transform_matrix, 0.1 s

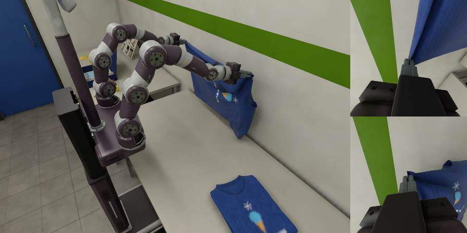R 661 -287 552, 95 -15 -26, -28 -11 -95, 4. L 663 289 554, 95 16 -26, -28 13 -95, 2. Base. Camera -85 -907 1034, 37 69 -63, 86 -51 -5
right matrix: -0.118 -0.275 0.954 0.661 -0.981 -0.114 -0.155 -0.287 0.151 -0.955 -0.257 0.552; gripper: 0.004
left matrix: 0.123 -0.278 0.953 0.663 -0.978 0.128 0.163 0.289 -0.167 -0.952 -0.256 0.554; gripper: 0.002
base: 0.000 0.000 0.000

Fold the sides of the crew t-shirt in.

right matrix: -0.111 -0.351 0.930 0.638 -0.982 -0.107 -0.157 -0.286 0.154 -0.930 -0.332 0.520; gripper: 0.000
left matrix: 0.113 -0.354 0.928 0.638 -0.979 0.118 0.165 0.290 -0.168 -0.928 -0.334 0.522; gripper: 0.000
